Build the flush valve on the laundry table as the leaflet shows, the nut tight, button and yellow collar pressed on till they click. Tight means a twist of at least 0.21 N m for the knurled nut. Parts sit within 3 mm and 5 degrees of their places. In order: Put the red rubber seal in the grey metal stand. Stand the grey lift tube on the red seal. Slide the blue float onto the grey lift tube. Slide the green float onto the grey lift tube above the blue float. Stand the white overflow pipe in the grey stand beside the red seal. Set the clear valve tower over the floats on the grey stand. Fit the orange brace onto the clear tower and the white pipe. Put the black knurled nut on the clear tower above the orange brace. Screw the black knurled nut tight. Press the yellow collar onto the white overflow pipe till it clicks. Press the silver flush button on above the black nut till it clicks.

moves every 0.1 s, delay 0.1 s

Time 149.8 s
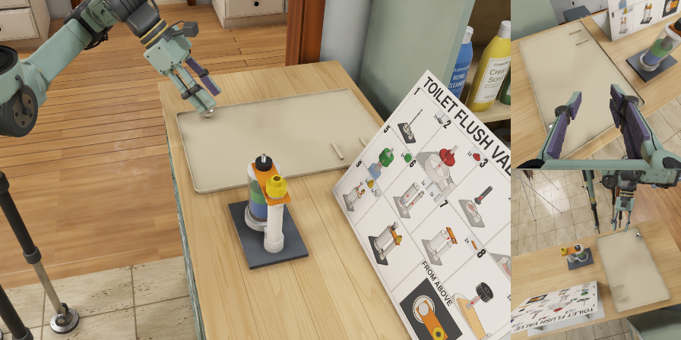C542 R477641467562577484475500403048e397638541

R483514548500496502500e459530506
R484513546500496501500e462528502
R487515541501497501500e466525500
R491520531501497501500e476523497
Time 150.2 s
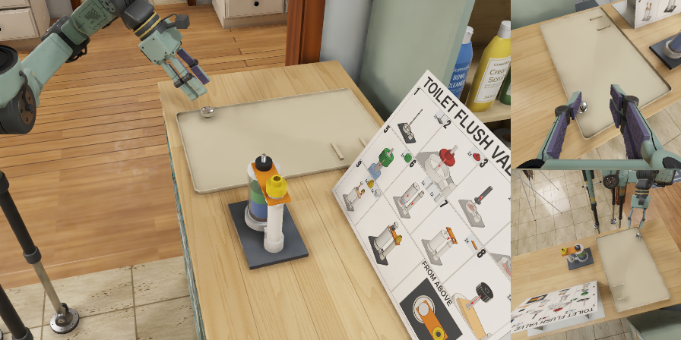C542 R470647488562578488481500402048e379651544

R497521519e483520497
R501517508e493513497
R502511502
R501507500
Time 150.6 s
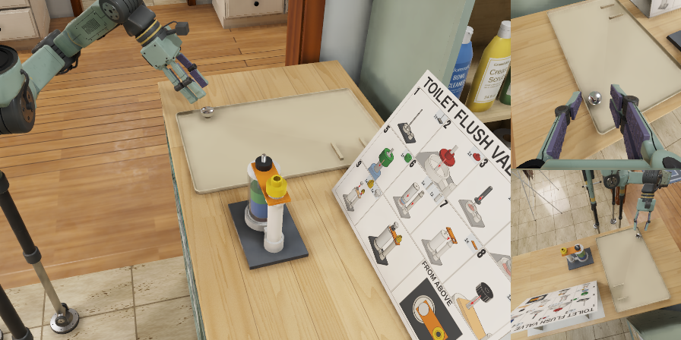C542 R469655495562578489482500402048e370660543

hold
hold
R500500500500500501500
hold
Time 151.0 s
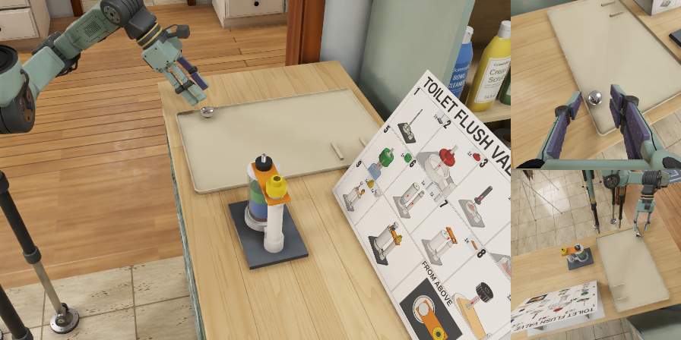C542 R469657495561578489483500402048e370661543

hold
R502509500
R505518500
R507523499
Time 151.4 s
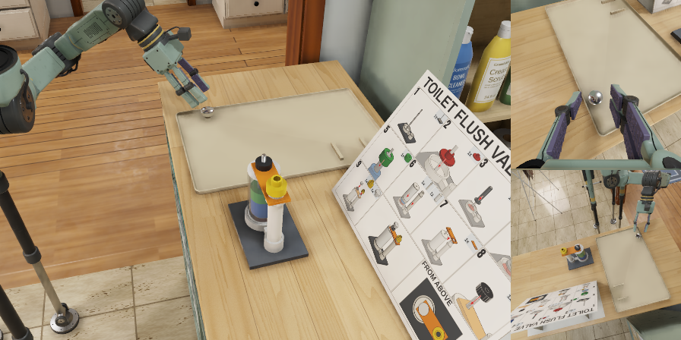C542 R470659495561579489483500402048e370661542

R507521499
R505517499
R503510500
R502504500
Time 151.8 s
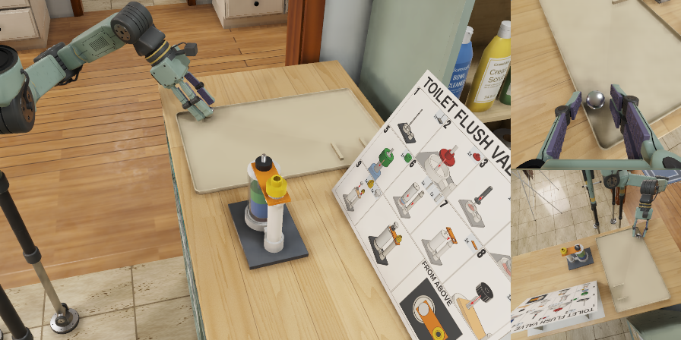C542 R472667494561579489482500402048e370667541

hold
hold
R500500500500500500474
hold
hold
